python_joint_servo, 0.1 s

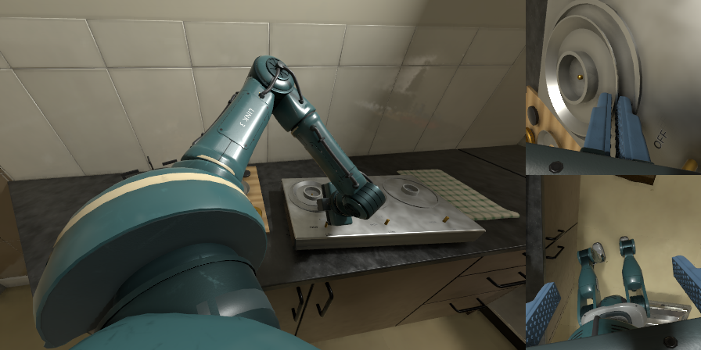R joints 140 21 -97 70 -47 115 -124, 403 -107 479, 0 0 -100, 0 -100 0, 110. L joints -58 143 35 119 68 -83 57, 440 339 94, 27 63 -73, -27 -67 -69, 6. Torso joints 405. Base. Head 60 34. Camera 73 77 492, 41 72 -56, 87 -50 0
right.servo_j([2.450, 0.360, -1.699, 1.219, -0.828, 2.008, -2.164])
right.gripper.move(0.110)
left.servo_j([-1.016, 2.488, 0.605, 2.079, 1.194, -1.450, 0.994])
left.gripper.move(0.006)
torso.move(0.405)
base.move(0.000, 0.000, 0.000)
head.move(1.051, 0.599)

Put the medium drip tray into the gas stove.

left.servo_j([-0.995, 2.494, 0.618, 2.093, 1.219, -1.466, 0.994])
left.gripper.move(0.008)
